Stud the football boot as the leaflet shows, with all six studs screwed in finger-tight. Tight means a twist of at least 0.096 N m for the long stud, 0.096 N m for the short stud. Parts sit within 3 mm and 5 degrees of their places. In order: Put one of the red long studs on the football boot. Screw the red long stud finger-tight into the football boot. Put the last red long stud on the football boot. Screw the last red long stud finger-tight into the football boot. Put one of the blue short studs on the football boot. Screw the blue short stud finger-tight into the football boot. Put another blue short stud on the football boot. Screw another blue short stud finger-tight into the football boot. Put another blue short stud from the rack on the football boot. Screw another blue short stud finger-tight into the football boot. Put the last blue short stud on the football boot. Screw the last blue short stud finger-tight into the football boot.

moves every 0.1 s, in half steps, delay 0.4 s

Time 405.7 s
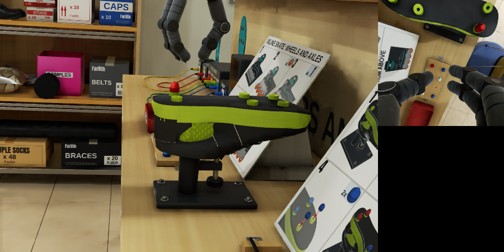C515 R503526492500600499410499455024t500476676i515523678m485522678e444430396

R503536521500460500500
R501540521500462500500
R500542518501462498500
R502542514501460498500
R500542513500460500500
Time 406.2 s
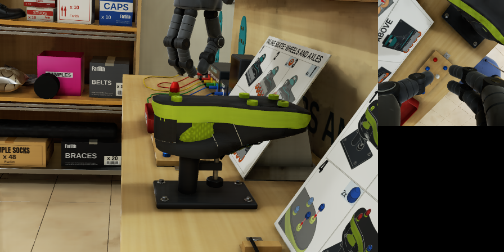C515 R505535500500600499432499427024t500476676i515523678m485522678e448431403

R498540513502462501500e513508511
R498540508502462501500
R497536505501462498500
R497536505501462498500
R496534503500462500500
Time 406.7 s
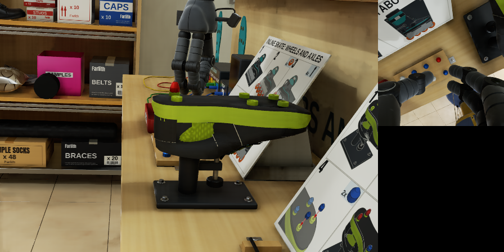C515 R506546505500600499463499407024t500476676i515523678m485522678e453433407

R499534502500460500500
R497534501500460500500
R496532503500462500500
R496528503500462500500e527520495
R498524504500460500500
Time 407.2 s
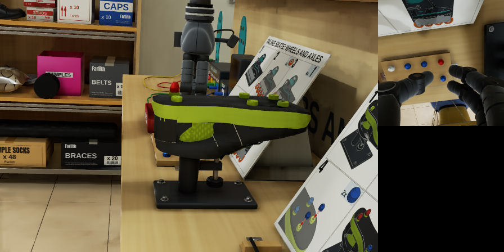C515 R506557506500600499497499400024t500476676i515523678m485522678e455435410

R499522502502462501500e521516495
R497520501500462500500
R497518501500460500500
R496516503500460500500
R499512502500462500500
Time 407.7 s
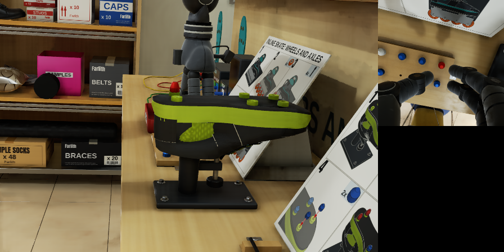C515 R506565506500600499533499406024t500476676i515523678m485522678e459437411

R500510500501464498500
R499506502501470498500
R497502501500478500500e509506496
R497498501500488500500
hold
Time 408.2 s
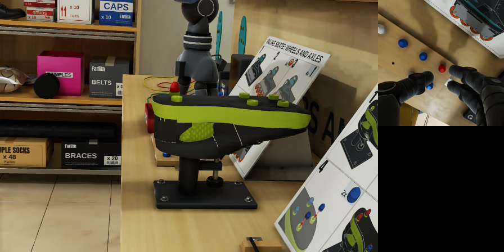C515 R506571507500600499564499423024t500476676i515523678m485522678e459438413

hold
hold
R496500503
R496506503
R496510503
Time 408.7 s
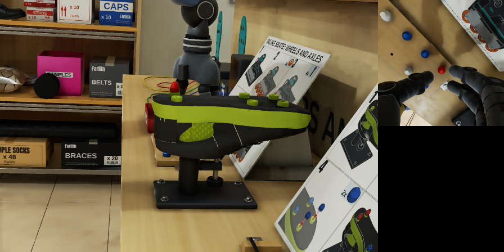C515 R506572506501600500577499436024t500476676i515523678m485522678e460438412

R496510503
R496508503
R496508504
R496508504
R498508504
R499508502
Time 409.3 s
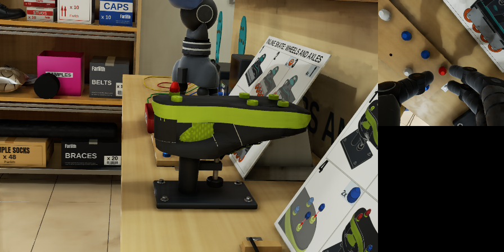C515 R505574507501600500576499435024t500476676i515523678m485522678e461439413

R499510502
R497510501
R497508501
hold
R499500502
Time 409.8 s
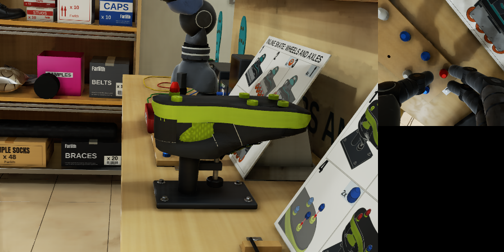C515 R505576507501600500576499435024t500476676i515523678m485522678e462440413

hold
R497500501
hold
hold
R497498501
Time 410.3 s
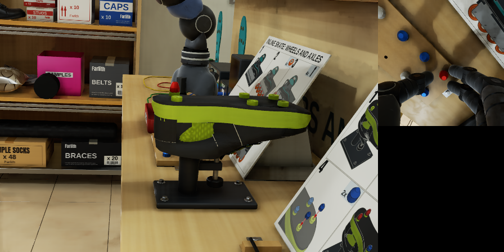C515 R505578507501600500576499435024t500476676i515523678m485522678e464441414

R497500501
hold
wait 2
R499500502
hold
hold
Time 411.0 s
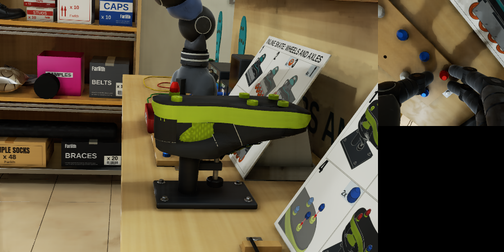C515 R505579507501600500576499435024t500476676i515523678m485522678e464441414

hold
R496500503
R496502503
hold
hold
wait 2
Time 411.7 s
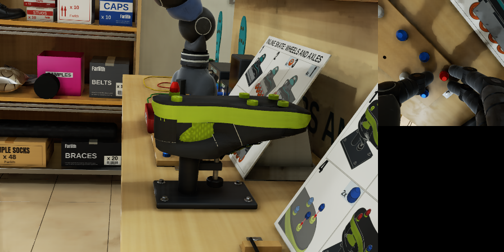C515 R505580507501600500576499435024t500476676i515523678m485522678e464441414

Rt500500501
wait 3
R500500500t500506500i500495500m500495500
hold
R500500500i500495500m500495500
Rt500506500i500495500m500495500
Rt500506500i500495500m500495500
Rt500506500i500495500m500495500
Rt500506500i500495500m500495500
Rt500506500i500495500m500495500
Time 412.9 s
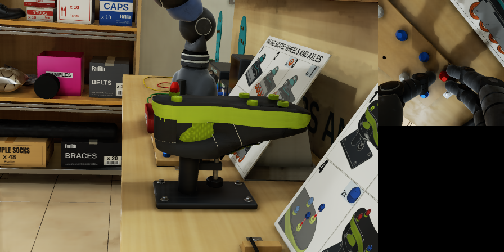C515 R505580507501600500576500435015t500481677i515518678m485518678e464442414

Rt500501500i500495500m500499500
Rt500503498i500499499m500498499
Rt500506497i500497498m500496498
Rt500508497i500496498m500495498
R500498500
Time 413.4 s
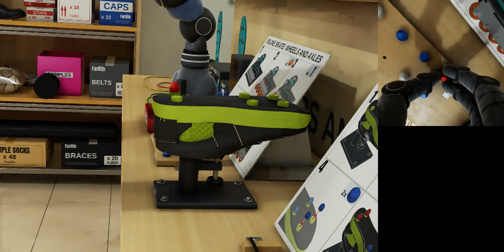C515 R505579507501600500576500435002t500487678i515512679m485512679e464442414

hold
hold
hold
R497496501
hold
hold
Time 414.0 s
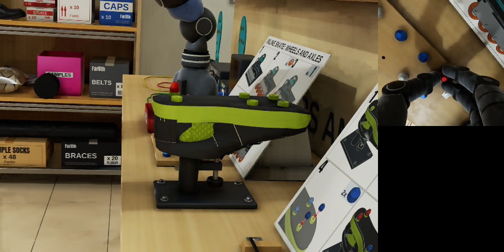C515 R505580507501600500576499435000t500488677i515511678m485512678e464442414

R498498504
R498496504
hold
R497492501
R497490501
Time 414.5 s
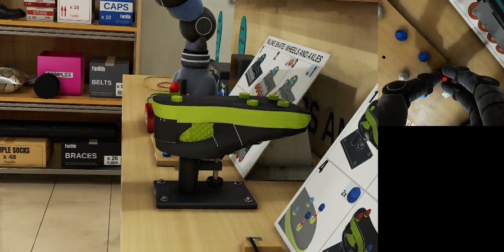C515 R505579507501600500576499435000t500489677i515511678m485511678e464441414

R497488501
R499488502
R500486500
R500484500
R497482501
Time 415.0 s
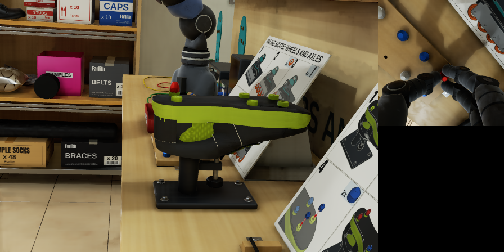C515 R505578507501600500576499435000t500489677i515511678m485511678e464441413

R496484503
R497488501
hold
hold
hold
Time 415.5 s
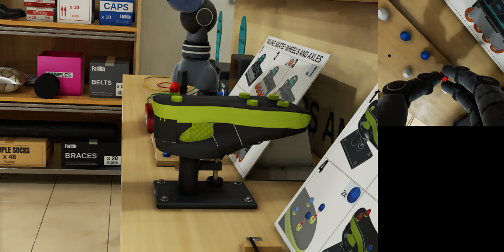C515 R505574507501600500576499435000t500489677i515511678m485511678e462440413

R497492501
R497484501
R498472499
R499462497
R497450496498500499500
R497442496e494496481
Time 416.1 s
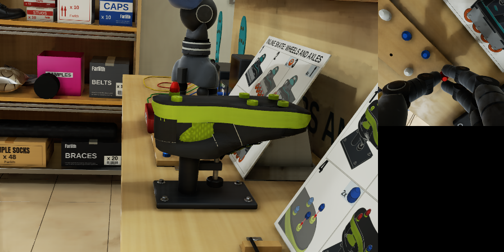C515 R505573507501600500576499435000t500489677i515511678m485511678e461439412

R494432495
R495426488498500499500
R493418483e471484477
R492414476e480492468
R495414466496500498500e474488467
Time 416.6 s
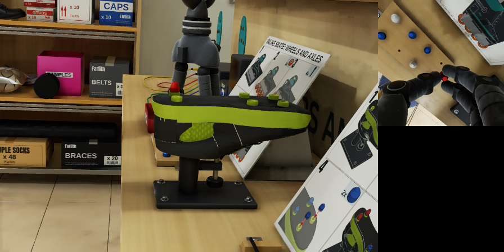C515 R505561506501600499576499435000t500489677i515511678m485511678e457436409

R494412459e477490466
R490414453
R488422443
R484428434496500498500
R482438428
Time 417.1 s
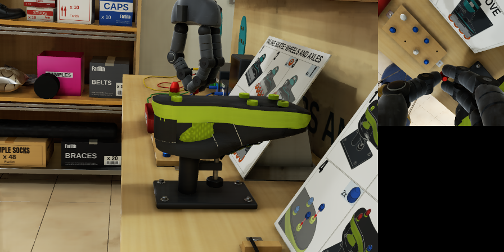C515 R504539498503600499576497436000t500489677i515511678m485511678e450432401

R483454422496500498500
R483470418496500500500
R484486420496500500500
R484494425
R483504431496500498500
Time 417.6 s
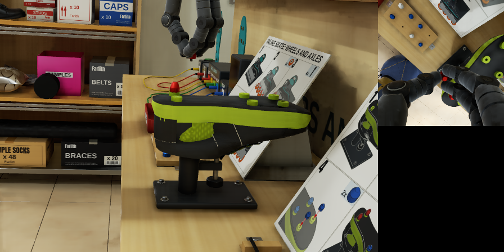C515 R501521481504600498576495436000t500489677i515511678m485511678e437428388

R485508441
R488512452
R492510462
R492508476
R493504487
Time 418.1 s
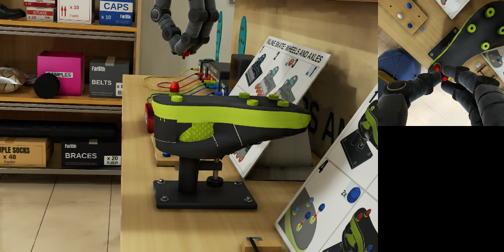C515 R497519461506600497576494436000t500489677i515511678m485511678e427428373

R496502496498500499500
Re494496504
R497498501
hold
hold
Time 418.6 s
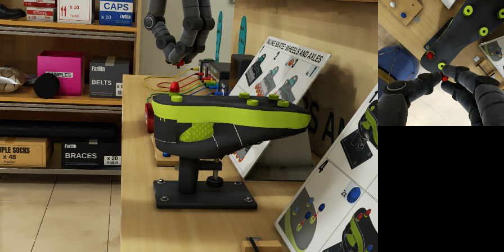C515 R496522453506600496576493436000t500489677i515511678m485511678e424430365

hold
R496500503
R496502503
R496510503
R497516501
R497520501498500499500
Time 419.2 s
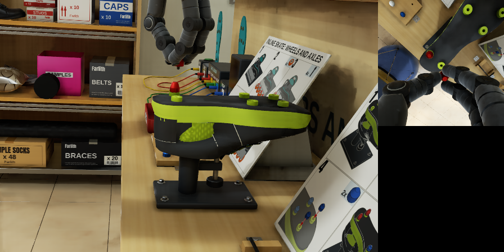C515 R496522453506600496576493436000t500489677i515511678m485511678e423429366

R498522504
R498522504
R498520504
R496518503e521516486
R496516503501500498500e526520484
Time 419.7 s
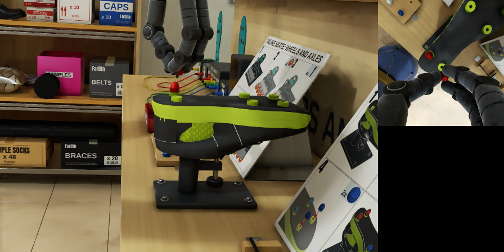C515 R495526453506600495576492436000t500489677i515511678m485511678e425430365

R497512501e527520482
R497506501e525518486
R499502502
R499500502
hold
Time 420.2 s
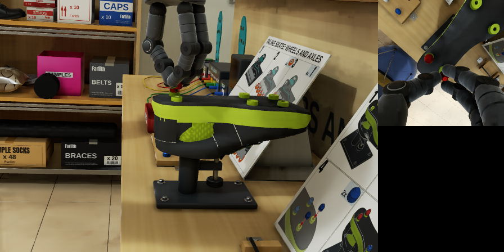C515 R495532453507600495576492436000t500489677i515511678m485511678e430433363

hold
hold
R498498504498504499500
R498496504498510499500
R498496504500518500500
R498498504500524500500
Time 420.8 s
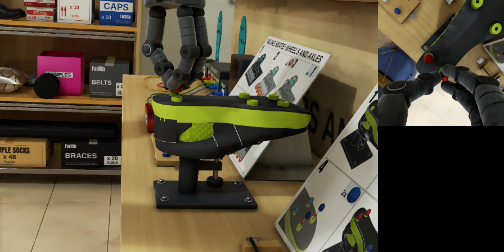C515 R495533453507600495576492436000t500489677i515511678m485511678e433435361

R501498503500530500500
R501496503500534500500
R499496502500538500500
R499498502500538500500
R500498504500538500500
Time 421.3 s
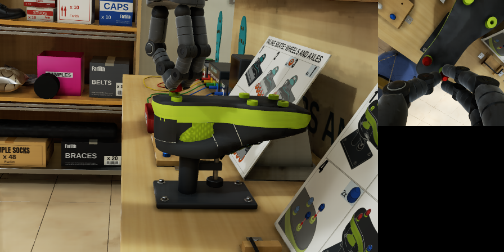C515 R496533454506600494566491425000t500489677i515511678m485511678e434435362

R502496505500538500500e509502509
R502496505498538499500
R500498504498538499500
R501500503500538500500
R502500501500538500500e496496507
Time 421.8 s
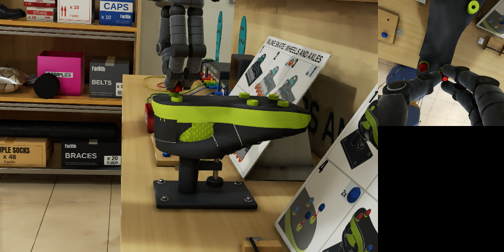C515 R496532454503600492537492407000t500489677i515511678m485511678e437436364

R500498500500538500500e481484515
R498496504500538500500
R499496502500538500500
R503500499500538500500e511506496
R502500501500538500500
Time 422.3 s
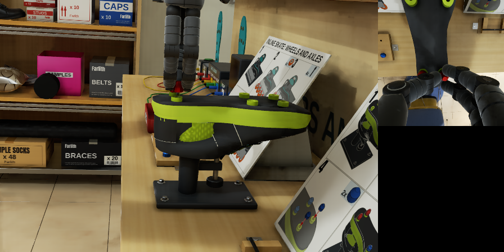C515 R497533454501600491502491400000t500489677i515511678m485511678e438436366

R499500502500538500500
R499500502500532500500
R499500502500526500500
R499498502500520500500
R499498502498514499500
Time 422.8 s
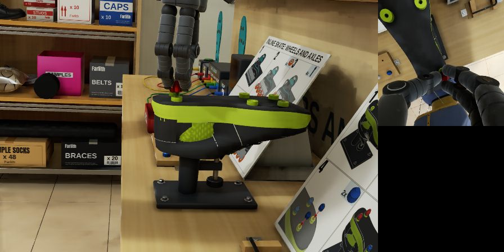C515 R498533454497600492468491406000t500489677i515511678m485511678e438435368

hold
hold
hold
hold
hold
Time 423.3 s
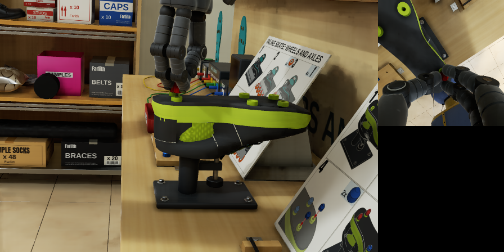C515 R498533454496600492450491414000t500490677i515511678m485511678e441437367

hold
R499498502
R499500502
hold
R497500501
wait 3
R496498503
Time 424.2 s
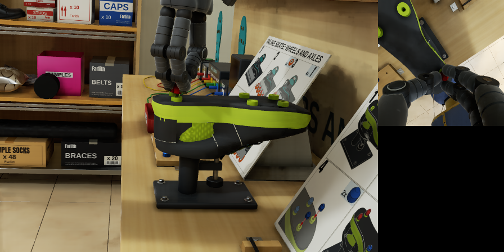C515 R498533454496600492450491414000t500490677i515511678m485511678e441437367

hold
R497500501
hold
hold
hold
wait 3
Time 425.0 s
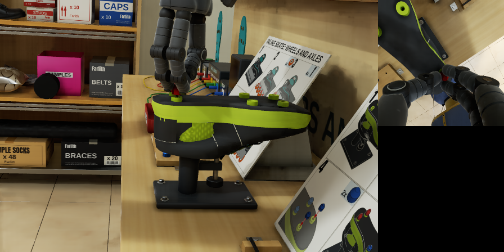C515 R498534453496600492450491414000t500490677i515511678m485511678e441437367

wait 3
R499498502500506500500e497500496
R499498502500512500500e491494500
R499498502500518500500e485490504
R498500499500524500500
R498500499501530498500e502506492
R500498500501536498500
R500498500500538500500
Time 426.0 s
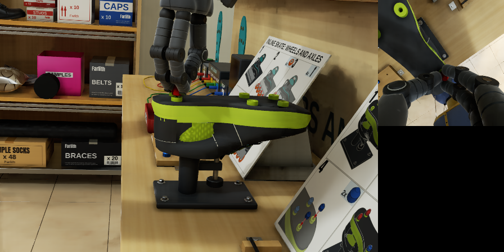C515 R498534453495600492446491416000t500490676i515510678m485511678e440437367

R500498500500540500500
R500498500500540500500
R498498499500538500500
R498498499500538500500t500503498i500498499m500498499e508510488
R498500499500540500500
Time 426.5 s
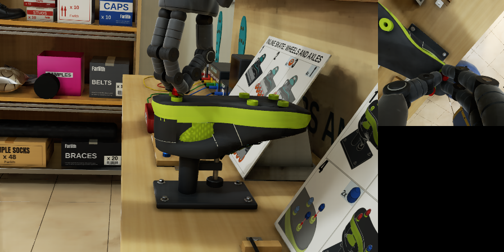C515 R498534453494600494425492434000t500490676i515510678m485510678e440437366

R498500499500540500500
R498500499500538500500t500504499e496502491
R498498499500538500500i500497499e480490499
R497498501498540499500t500505499m500497499
R498500499500540500500t500505498
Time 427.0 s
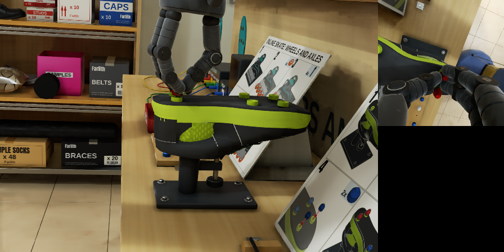C515 R499534452492600497407492465000t500490676i515510678m485510677e442440363

R498500499500540500500e508514479
R497500501500538500500
R497500501500538500500
R497500501500538500500
R497500501500540500500
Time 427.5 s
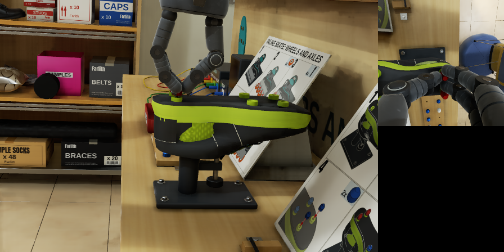C515 R499534452491600500400491501000t500490676i515510678m485509677e441440361

R497500501501540498500e504514479
R497498501501538498500
R496498500500538500500
R496500503500538500500
R496500503500540500500
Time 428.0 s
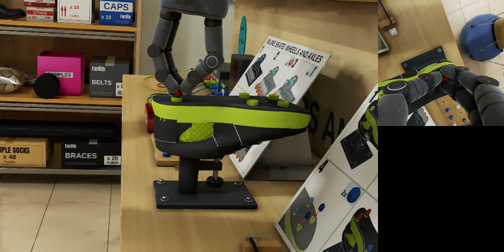C515 R499534451492600503407491536000t500491676i515510678m485509677e443444356

R496498503500540500500
R496498503500538500500e501514480
R496498503501538498500
R496498503501540498500
R497498501500540500500e488500487
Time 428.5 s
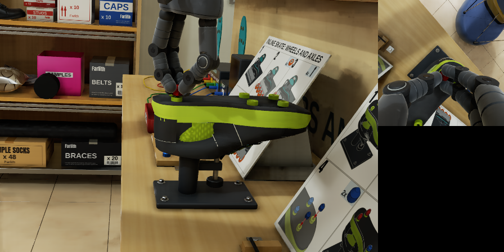C515 R498534451494600505426492566000t500491676i515510678m485509677e444447352

R497500501500540500500e474486494
R496500503501538498500
R496500503501538498500
R497500501500538500500e500512487
R496500503500540500500
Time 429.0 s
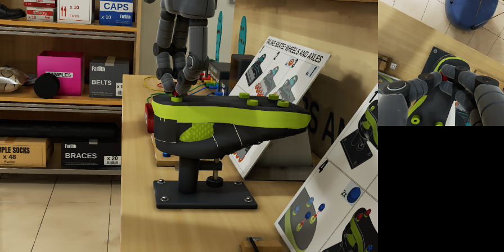C515 R498534450496600507454492588000t500491676i515510678m485509677e443448349

R496500503500540500500
R496500503501540498500
R496500503501540498500e501506489
R496500503500538500500
R498500504500538500500
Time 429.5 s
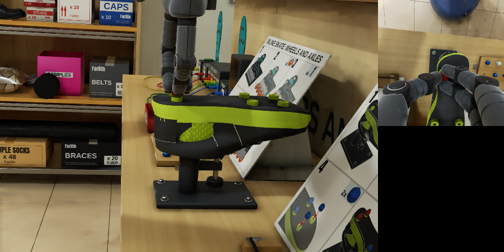C515 R497534450499600508488492599000t500490676i515510677m485508677e441448347

R498500504500540500500
R496500503500540500500e500504496
R497500505500540500500
R497500505499540497500
R497500505499538497500
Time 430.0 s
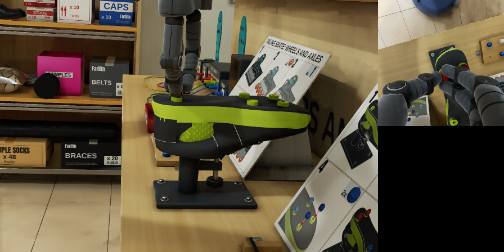C515 R496534450502600508523491597000t500490676i515509677m485508677e441450346

R497500505500538500500
R498500504500540500500e493496501
R497500505500538500500e474478507
R497500505500534500500
R498500504500528500500e492492503
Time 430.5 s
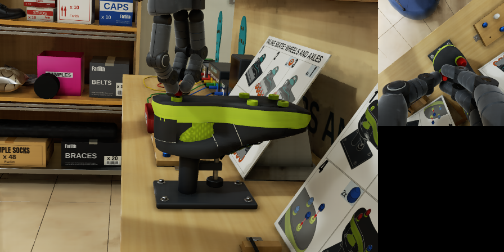C515 R496534451505600507556491582000t500490676i515509677m485508677e442450346

R498500504501520498500
R496500503499512497500
R498500504500506500500
R498500504500502500500
hold
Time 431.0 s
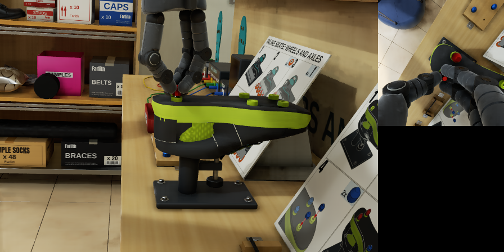C515 R495534451506600505580492560000t500490676i515509677m485508677e439446348

hold
hold
R501498503498500504500t500502499i500500499m500501500
R502496505495500506500t500497500i500504500m500504501
R502494505494498508500t500493500i500506501m500507501
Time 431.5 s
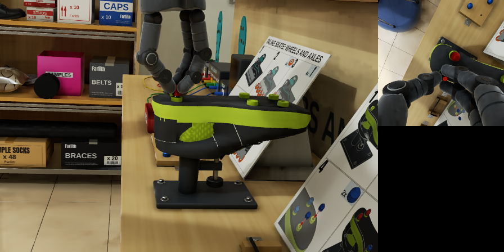C515 R495534451507600505583491554000t500490676i515509677m485508677e438446348

R502490505494498508500i500506501m500507501
R502490505495500506500t500495500i500505501m500506501
R500494504496500503500t500498500i500502500m500502500
hold
hold
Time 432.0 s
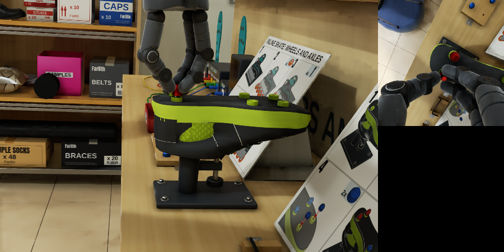C515 R496534452503600502584496555002t500487676i515512677m485511677e440445352

R497498501499486502500
R499498502499472502500
R500498500500454500500e493496501
R500498500501436498500
R498496499500420500500e486492502
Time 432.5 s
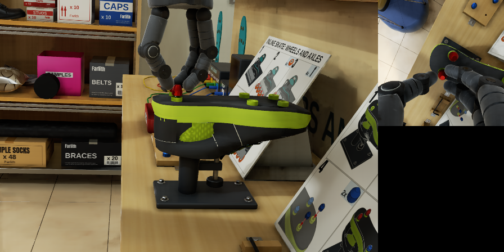C515 R496533452500600500584500555011t500483676i515516678m485516678e440443355

R500498500500410500500
R501496503500404500500e486488506
R501498503500402500500
R501498503500402500500e485486508
R501498503500404500500
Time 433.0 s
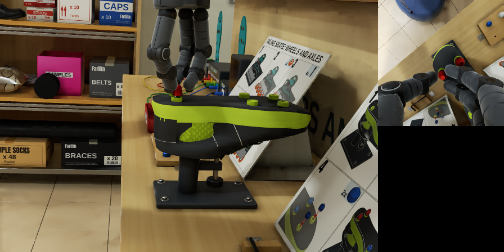C515 R496533451500600500549500587011t500483676i515516678m485516678e438441356

R501496503501404498500e482488509
R500496504501402498500
R500496504500400500500e484486510
R500498504498398499500
R499498506500398500500e482484513
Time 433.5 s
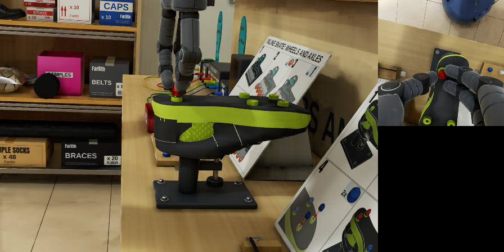C515 R497533451499600500463500593011t500483676i515516678m485516678e434437359

R497498505500398500500
R498498504501398498500e479486510
R497498505501398498500
R496498504500398500500e480486513
R496496504500398500500
